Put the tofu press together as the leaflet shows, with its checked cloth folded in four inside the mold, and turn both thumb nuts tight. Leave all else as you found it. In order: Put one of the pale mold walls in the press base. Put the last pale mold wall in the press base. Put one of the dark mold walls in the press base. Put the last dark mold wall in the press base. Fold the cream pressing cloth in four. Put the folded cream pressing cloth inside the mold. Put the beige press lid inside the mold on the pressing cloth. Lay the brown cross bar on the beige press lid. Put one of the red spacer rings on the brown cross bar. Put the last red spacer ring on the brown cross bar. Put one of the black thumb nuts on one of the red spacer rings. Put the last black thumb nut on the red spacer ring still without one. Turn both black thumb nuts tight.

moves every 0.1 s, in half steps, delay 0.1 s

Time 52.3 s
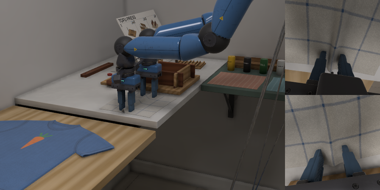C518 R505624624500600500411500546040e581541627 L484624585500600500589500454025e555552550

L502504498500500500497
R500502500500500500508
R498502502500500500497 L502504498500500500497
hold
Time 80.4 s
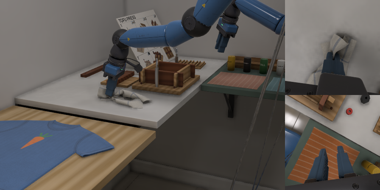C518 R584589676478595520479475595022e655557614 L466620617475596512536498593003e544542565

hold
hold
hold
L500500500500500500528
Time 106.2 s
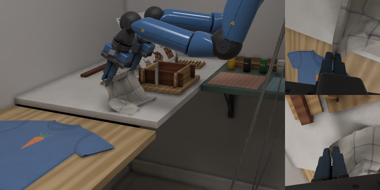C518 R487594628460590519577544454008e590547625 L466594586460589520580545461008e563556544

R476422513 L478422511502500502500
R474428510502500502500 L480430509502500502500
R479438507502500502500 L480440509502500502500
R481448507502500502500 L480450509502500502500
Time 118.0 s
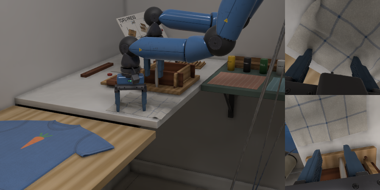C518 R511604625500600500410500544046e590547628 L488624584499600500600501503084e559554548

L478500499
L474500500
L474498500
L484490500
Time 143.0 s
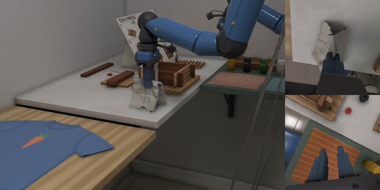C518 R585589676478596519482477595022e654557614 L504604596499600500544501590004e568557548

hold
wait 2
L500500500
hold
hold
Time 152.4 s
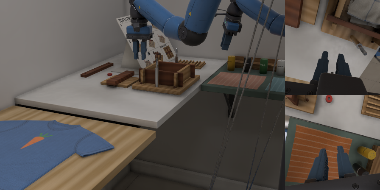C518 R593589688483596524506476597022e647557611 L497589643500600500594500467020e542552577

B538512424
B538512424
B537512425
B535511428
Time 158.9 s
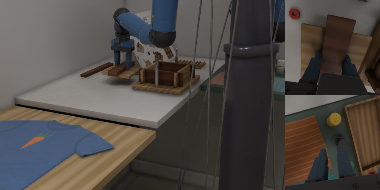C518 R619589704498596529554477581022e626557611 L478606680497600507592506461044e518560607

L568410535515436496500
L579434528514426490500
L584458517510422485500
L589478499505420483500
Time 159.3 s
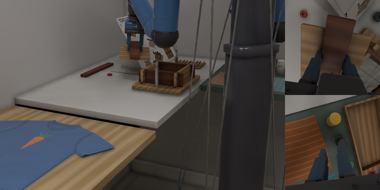C518 R620589704498596529554477581022e626557611 L493589686494599516599504509044e520560607

L592492484499420482500
L589504463494420483500
L583514446490422484500
L571526430488428488500
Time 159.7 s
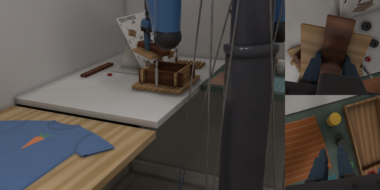C518 R620589704498596529554477581022e626557611 L512588681498599511576494565044e522560602

L558534422483438491500
L538540439487460494500
L519540467492480497500
L508524485494492499500
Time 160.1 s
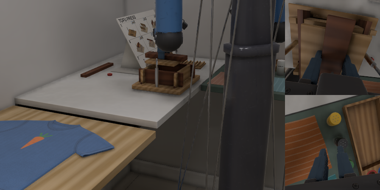C518 R620589704498596529554477581022e626557611 L523596667500600502546498589044e523559590

hold
L500500500
hold
hold
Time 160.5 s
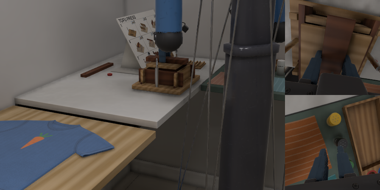C518 R620589704498596529554477581022e626557611 L524598666500600500544500590044e522559588

L502500500500502500500
L502506502
L499512504
L500514502
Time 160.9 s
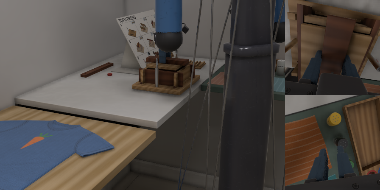C518 R620589704498596529554477581022e626557611 L524599666500600500545500590044e522559588

L500516500
L500518498
L500510498
hold
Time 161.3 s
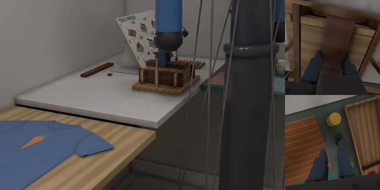C518 R620589704498596529554477581022e626557611 L524603666500600500544500590044e522559588

hold
L500502500500500500516
hold
hold
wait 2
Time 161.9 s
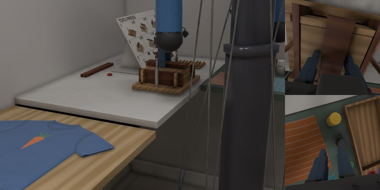C518 R620589704498596529554477581022e626557611 L524603666500600500544500590060e522559588

hold
R500498500 L500496500
R500490500 L496474499502500500500
R502480498 L488450502
R502474498 L462442508508494501500
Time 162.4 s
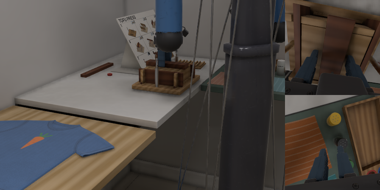C518 R620588704498596529554477581022e626557611 L523601666500600500544500590060e523559588

R502474500 L433446516514488502500
R500476502 L403452524518478503500
R500482500 L380456532520470503500
L373458537519466505500
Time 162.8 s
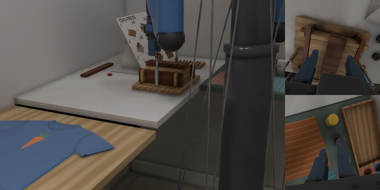C518 R620583704498596529554476581022e626557613 L509589670499599510536491593060e524559591

L372460543519462507500
L373466551515462506500
L376474560512462504500
L384482569510466503500
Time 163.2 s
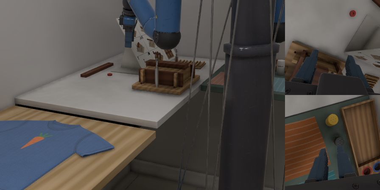C518 R620582704498596529554477581022e626558614 L482580679492597522510479597060e520560604

L398488573507470505500
L424500563503480505500
L451510545502490502500
L476508525
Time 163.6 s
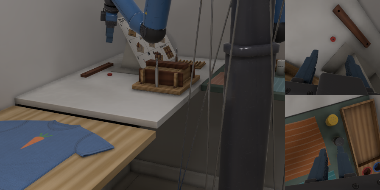C518 R620582704498596529554477581022e626558614 L460578694485596524489474596060e509557620

L493502507
L500500500500498500500
hold
hold
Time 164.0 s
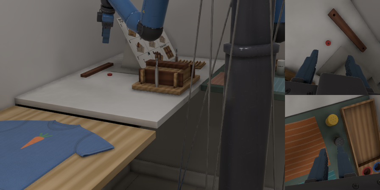C518 R620582704498596529554477581022e626558614 L457579697484596524487473596060e507556623

hold
hold
hold
R502498500
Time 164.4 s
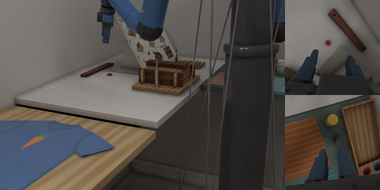C518 R620582704498596529554477581022e626558614 L457579697484596524487474596060e507556623

hold
hold
hold
R500504500 L500504500
R500518500e500518502 L500516500e500518500
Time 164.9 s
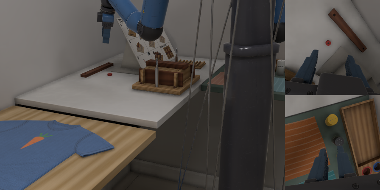C518 R620582704498596529554476581022e626558614 L457579697484596524487473596060e507556623

R500534500e500536502 L500532500e500536500
R500544500e500544500 L500544500e502544498
R500550502e501540496 L500550502e503544496
R500548500e500540498 L500548500e503542496
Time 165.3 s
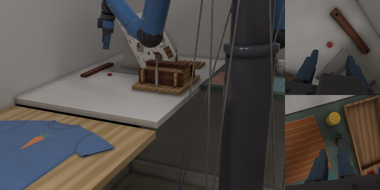C518 R620590704498596529554477581022e626564614 L457588697484596524487474596060e507562622

R500540498e500540500 L500540500e502542498
R500534498e499542504 L500534500e500540500
R500522500e499536506 L500522500e497534504
hold
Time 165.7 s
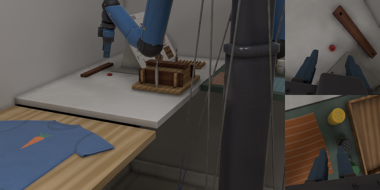C518 R620599704498596529554477581022e626573614 L457597697484596524487474596060e507571622

hold
hold
L500500498
hold
L490504500498494500505
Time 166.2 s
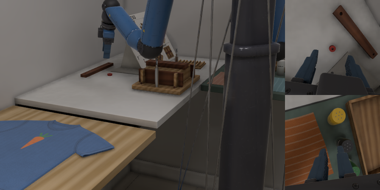C518 R620599704498596529554477581022e626575614 L457597697484596524487474596060e507573623

L465514505496482497500
L442524507493464493500
L426532505488446488500
L426534509486436484500
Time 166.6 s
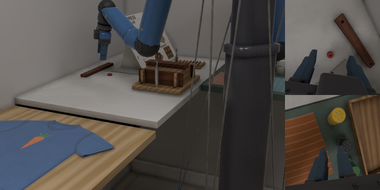C518 R620599704498596529554477581022e626575614 L450600698484597519472477593065e503571627

L433536518489432482500
L449536533493434483500
L472536554494440483500
L490534565496448485503
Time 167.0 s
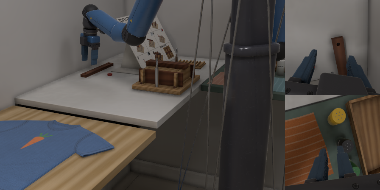C518 R620599704498596529554477581022e626575614 L435608703492600503428492569065e490562640

L501530557499464492500
L506522541501482496500
L505510519500494498495
L503500505
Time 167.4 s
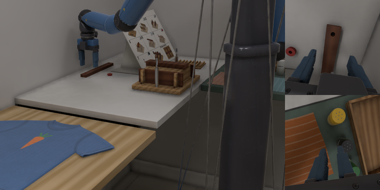C518 R620599705498596529554477581022e626575614 L434615714500600499411500546068e483550651

L502500500502500500500
L502500500502500500505
L500500500
hold
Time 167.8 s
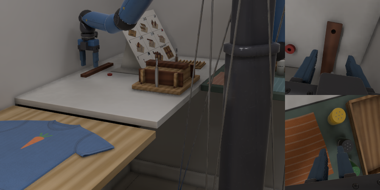C518 R620599704498596529554476581022e626575614 L435615715500600500411500546062e483550652

hold
hold
L503516492500498500500
L506534487
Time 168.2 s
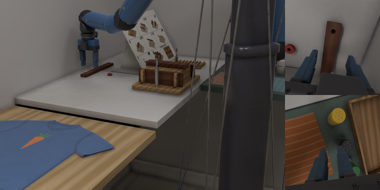C518 R620599704498596529554477581022e626575614 L434615715500600500411500545062e483550652

L506538489500498500500
L501528496
L500518500
L500510500
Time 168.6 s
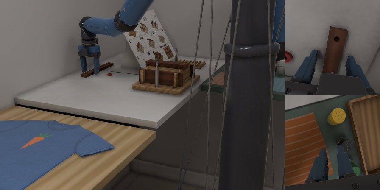C518 R620599704498596529554477581022e626575614 L435623713500600500410500544062e484551651

L500504500
hold
hold
L500498500500500500460
L500500500500500500460
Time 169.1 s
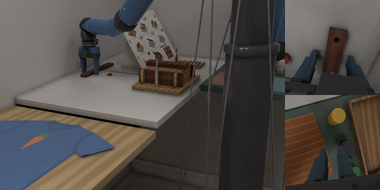C518 R620599704498596529554477581022e626575614 L435624713500600500410500544062e483551651

L500500500500500500460
L500500500500500500460
L500498500500500500462
hold
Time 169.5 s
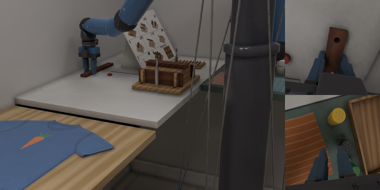C518 R620599704498596529554477581022e626575614 L435624713500600500410500544032e483551651

hold
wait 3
L500472498
L500442498
L500416498
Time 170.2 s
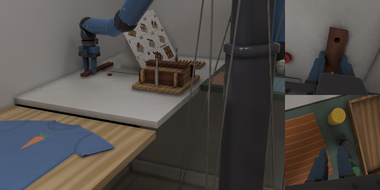C518 R620599704498596529554477581022e626575614 L435621713500600500410500544031e484551650

L501404496
L500416498
L500442500
L500470502
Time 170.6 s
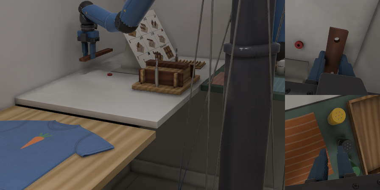C518 R620599704498596529554477581022e626575614 L435603713499600500410499544031e484552650

hold
hold
hold
R500498498
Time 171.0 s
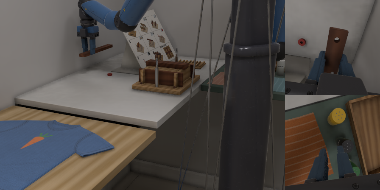C518 R620599704498596529554477581022e626575614 L435599713500600500410500544031e484551650

R500492498e500492500 L500490498e498492500
R500480500e500480500 L500478500e498478500
R500466500e500466502 L500466500e500466500
R500454500e499460504 L500454500e500460500
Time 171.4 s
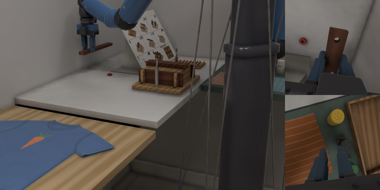C518 R620596704498596529554477581022e626573614 L435596713500600500410500544031e484549650

R502448498e499460506 L500448498e498458500
R502454498e499460504 L500452498e498458500
R500458500e500460502 L502456500e498458500
R500460500e500460502 L502458500e500458500
